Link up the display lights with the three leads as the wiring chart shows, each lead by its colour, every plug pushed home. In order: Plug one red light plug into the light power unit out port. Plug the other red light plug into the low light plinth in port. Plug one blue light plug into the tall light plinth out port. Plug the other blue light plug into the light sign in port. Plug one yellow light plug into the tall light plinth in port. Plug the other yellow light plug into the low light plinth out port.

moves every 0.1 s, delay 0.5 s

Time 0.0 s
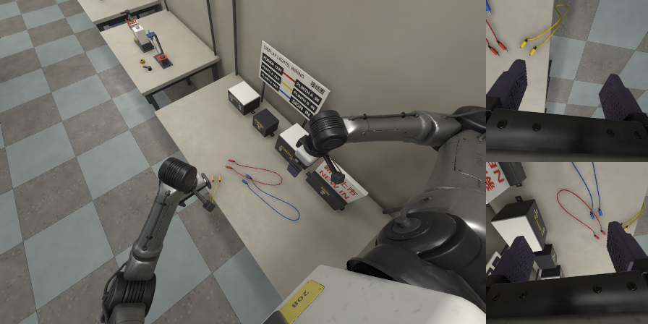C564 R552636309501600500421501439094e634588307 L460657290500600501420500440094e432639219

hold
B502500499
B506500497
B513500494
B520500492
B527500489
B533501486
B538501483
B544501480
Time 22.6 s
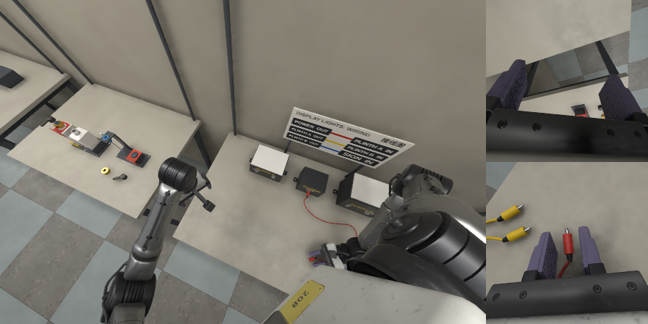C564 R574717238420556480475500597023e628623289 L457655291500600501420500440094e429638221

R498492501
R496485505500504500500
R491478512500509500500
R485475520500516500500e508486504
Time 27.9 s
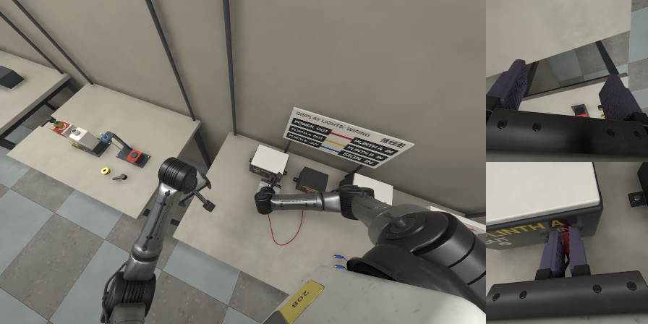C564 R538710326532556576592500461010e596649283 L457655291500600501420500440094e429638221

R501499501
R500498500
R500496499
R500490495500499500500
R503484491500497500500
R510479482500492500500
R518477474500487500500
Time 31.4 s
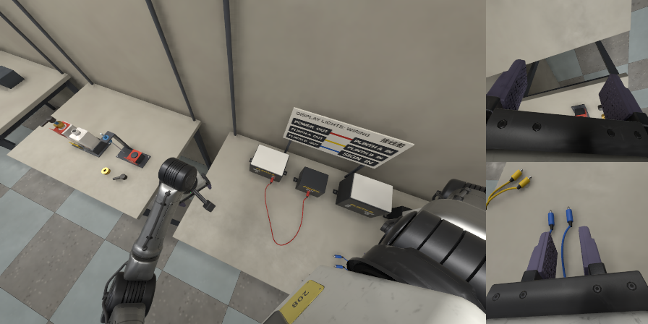C564 R622703238414550509510500599031e643612275 L457656291500600501420500440094e429638221

R472508504
R473512504
R475516504501500500500
R480521503
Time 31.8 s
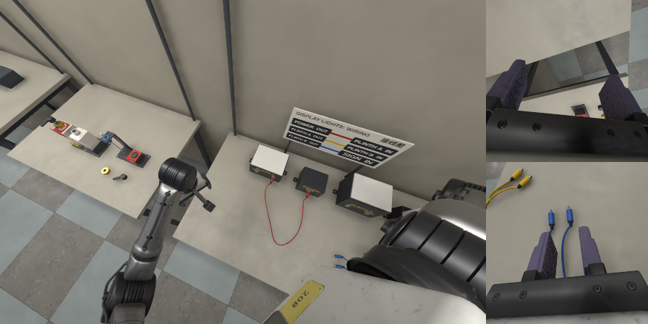C565 R620704239414550509511500599031e642612276 L457656291500600501420500440094e429638221

R486523502
R492519502
R496513501
R499507500500501499500
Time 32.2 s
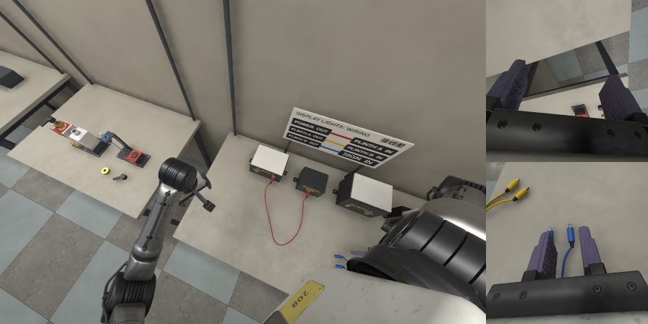C565 R608708240414550509511500599031e640615277 L457656291500600501420500440094e429638221

R500504500
hold
hold
R501500499500499500500
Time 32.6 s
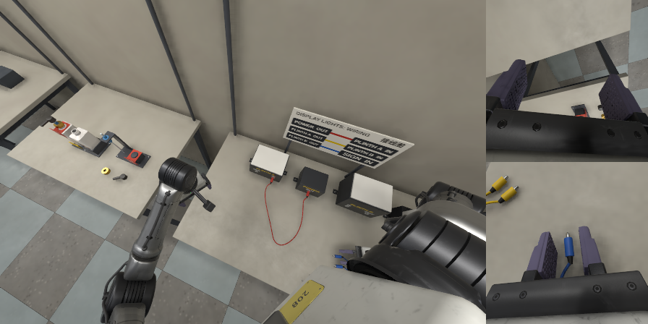C565 R603716241414549509511499599031e637621274 L457656291500600501420500440094e429638221

R501500498
hold
R501501499
R501502499500499499500
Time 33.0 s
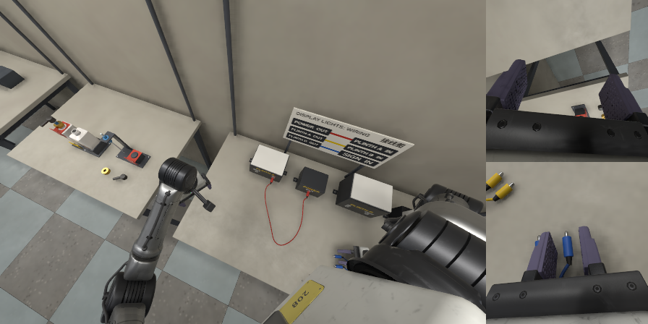C564 R603717241414550510512500599031e637621274 L457656291500600501420500440094e429638221

hold
hold
R501502499500500500469
hold
hold
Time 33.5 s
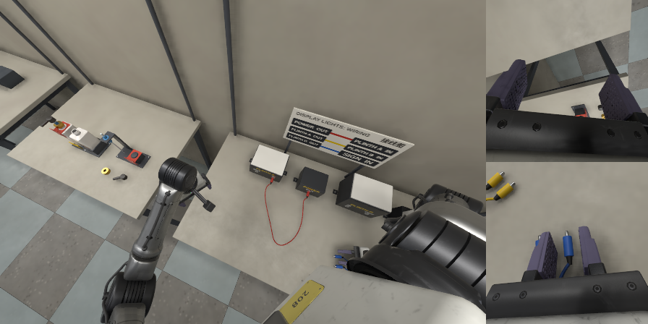C564 R603717241414550509510500599031e637621274 L457656292500600501420500440094e429638221

hold
hold
hold
hold
hold
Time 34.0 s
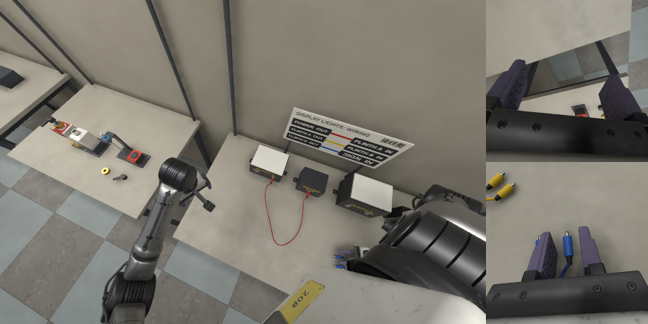C564 R603717241413549509510500599027e637622273 L457656291500600501420500440094e429638221

R500501502
R501496502
R502490503501502499500
R505484505500507500500
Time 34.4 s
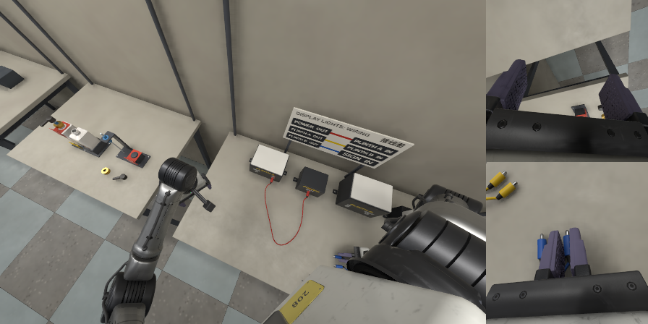C565 R603717240413549509510500599011e637622273 L457656291500600501420500440094e429638221

R509482508500512500500
R512484512500519500500
R514486515500524500500
R516490517501528501500
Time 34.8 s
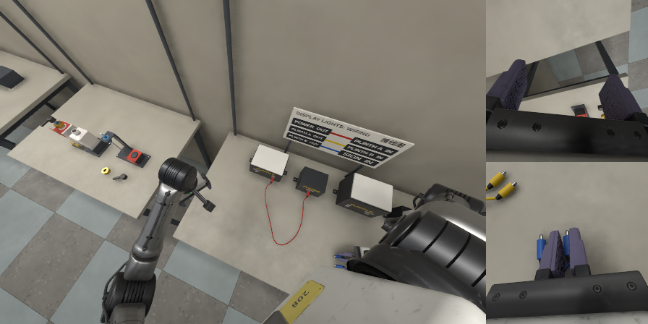C565 R604714241414550511512499599011e638620274 L457656292500600501420500440094e429638221

R518492518501529500500
R518494518500530500500
R519495519500530500500
R519497518501530501500
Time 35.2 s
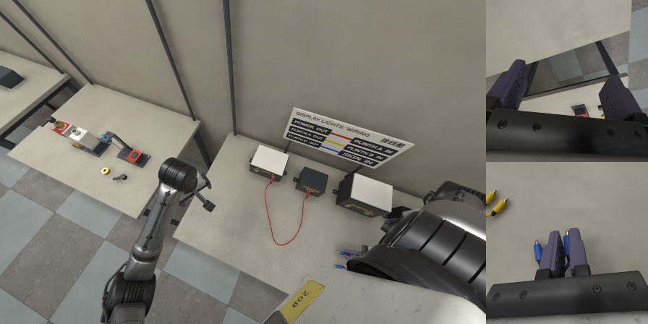C564 R608709246419550530535500594011e641615273 L457656291500600501420500440094e429638221

R520498518501530500500e502501493
R520499517500531500500e501501496
R520500517500531500500
R520501517500530500500
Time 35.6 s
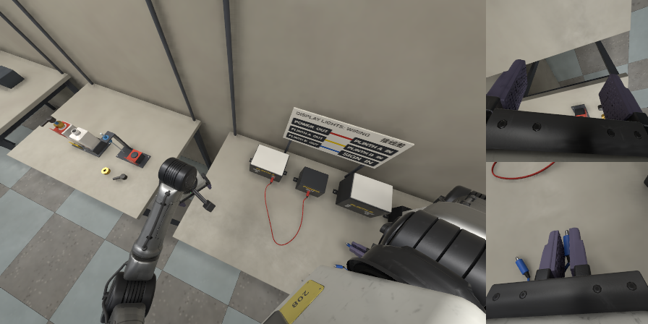C565 R616706254439550561570499571011e644614269 L457656291500600501420500440094e429638221

R520502516500530500500
R521503516500530500500
R520504516500530500500
R519505515500528500500
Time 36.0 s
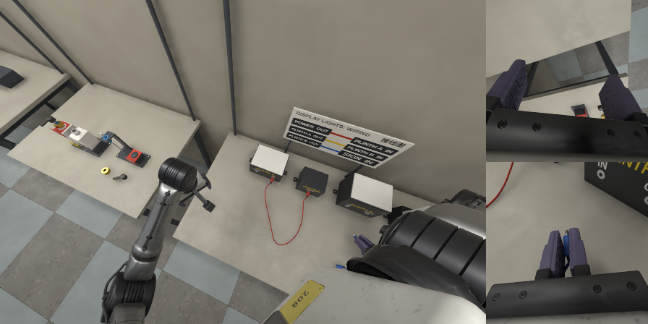C565 R626705261474549583595499530011e644614267 L457655291500600501420500440094e429638221

R518505515500525500500
R516506513500519500500
R512506512500514500500
R507505507500508500500
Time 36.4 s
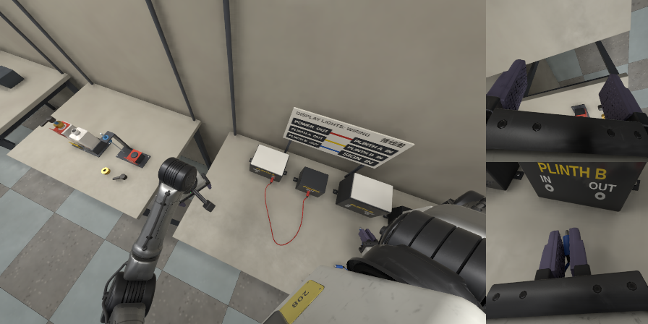C564 R635707268511549586599500487011e645613266 L457655291500600501420500440094e429638221

R502503504500504500500
R501501501
hold
hold
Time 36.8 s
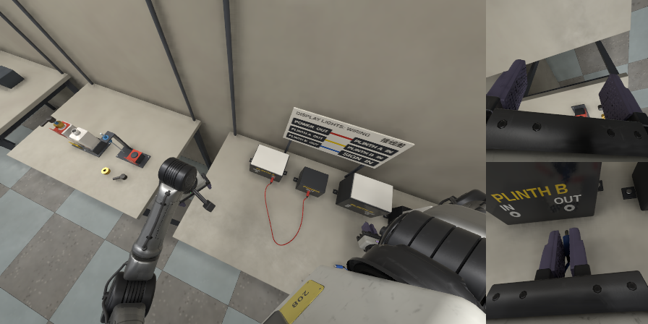C564 R640709272531549581593500464011e645613267 L457655291500600501420500440094e429638221

hold
R503500509500499500500
R506500518
R507500519500499500500
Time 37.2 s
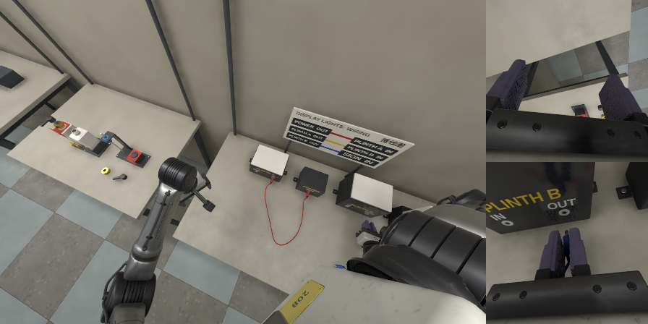C565 R641709273534549580592500461011e644613267 L457655291500600501420500440094e429638221

R504500513
R503500508
R503500509
R504499511
R505499513
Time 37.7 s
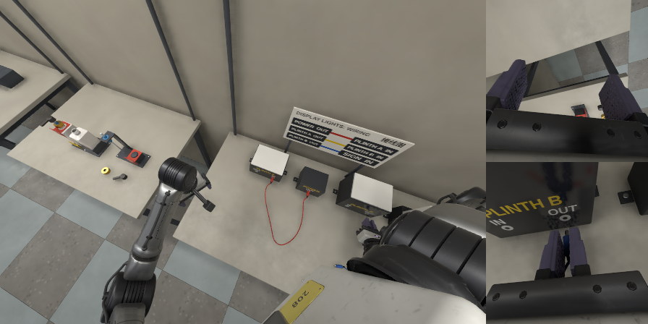C565 R643709279533549580593500462011e645612270 L457655292500600501420500440094e429638221

R506499514
R506499514
R504499511
hold
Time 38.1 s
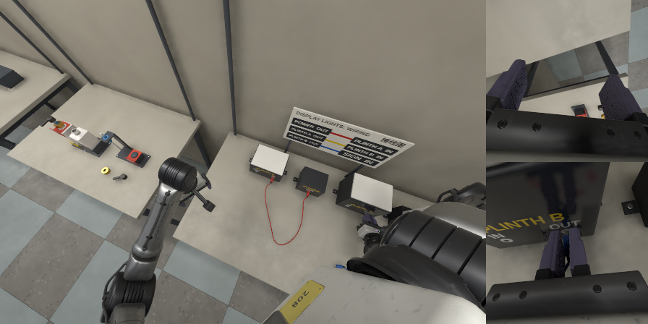C565 R644709281533550580593500462010e645610272 L457655291500600501420500440094e429638221

R502499507
R500499502
R499499499
R498499497
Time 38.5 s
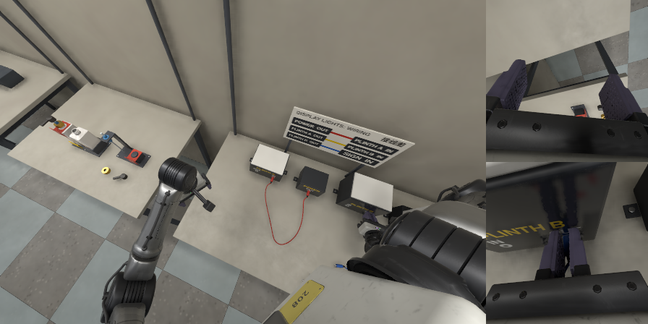C565 R645710282533551580593500462010e645610273 L457656291500600501420500440094e429638221

hold
hold
hold
R498499498500500500521
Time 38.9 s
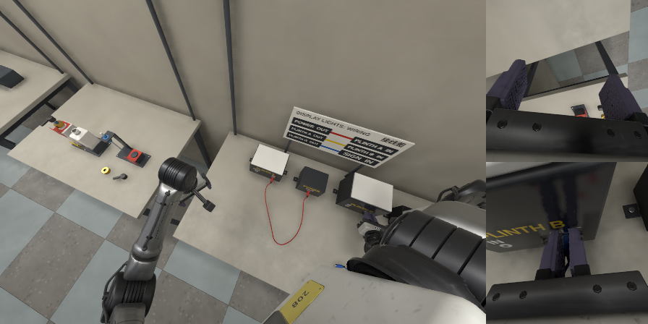C565 R644710282533550580593500462010e645610272 L457655292500600501420500440094e429638221

R499500499
R499500500
hold
R500498500
R499495498
R498490494500499500500
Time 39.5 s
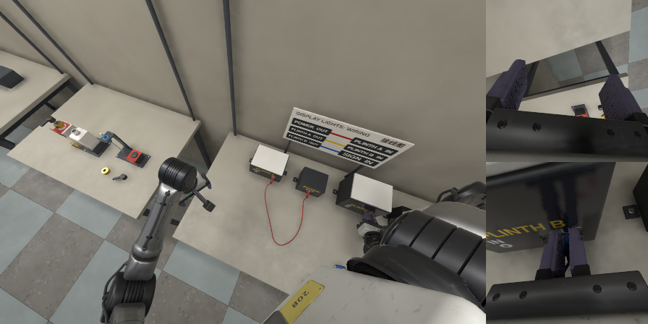C564 R644710282533549580592500462010e645611272 L457655291500600501420500440094e429638221

R496485490500497500500
R495483486500492500500
R493483483500487500500
R491485481500481500500
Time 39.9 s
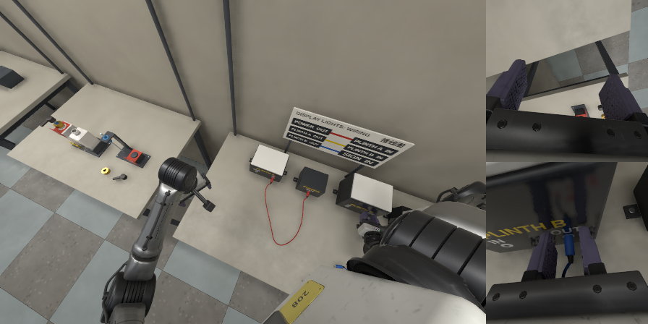C564 R644709282533549580592500462031e645610272 L457655291500600501420500440094e429638221

R489487480500476500500
R488490478500472500500
R488492477500471500500
R488495475500471500500
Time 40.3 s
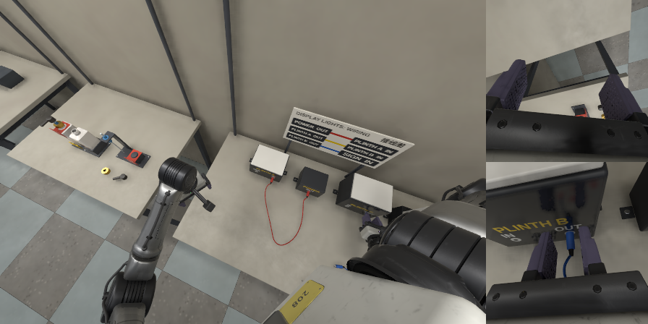C564 R642702277525550583596500472031e646606272 L457655291500600501420500440094e429638221

R488497474500470500500
R488498474500470500500e498505498
R489499474500470500500
R488501474500470501500
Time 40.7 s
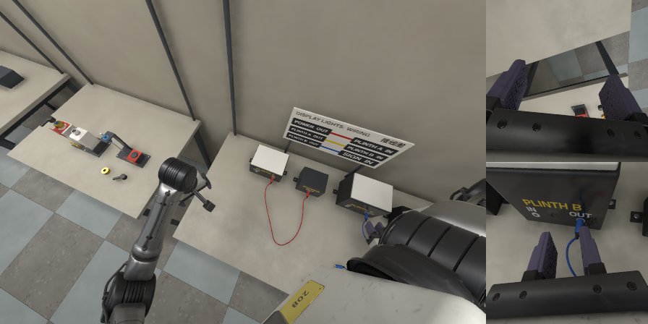C564 R637698268493550586600500509031e648605271 L457655291500600501420500440094e429638221

R489502472500471500500
R490503471500471500500
R490505471499470500500
R490506472499470500500
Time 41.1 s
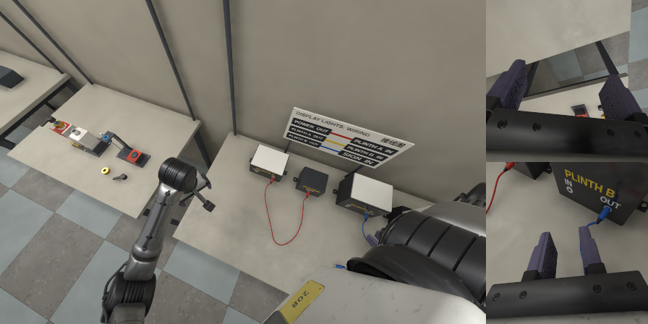C565 R632696259462550578590499544031e647607270 L457655291500600501420500440094e429638221

R491506472500471500500
R492507473500473500500
R493508474500475500500
R494507477500480500500
